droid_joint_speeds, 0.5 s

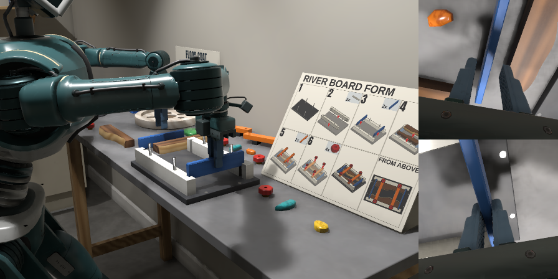R joints 95 18 -98 95 -86 83 -125, 440 -22 75, 1 1 -100, 37 -93 0, 11. L joints 73 88 -75 120 89 -89 -126, 345 391 73, 0 -1 -100, 36 -93 1, 30. Torso joints 378. Base. Camera 222 -1056 456, 18 94 -29, 98 -20 -2

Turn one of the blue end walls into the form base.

[0.02, -0.01, -0.09, 0.00, 0.01, -0.08, 0.00, 1.00, 0.00, 0.00, 0.00, 0.00, 0.00, 0.00, 0.00, 0.72, 0.002, 0.000, 0.000, 0.000]
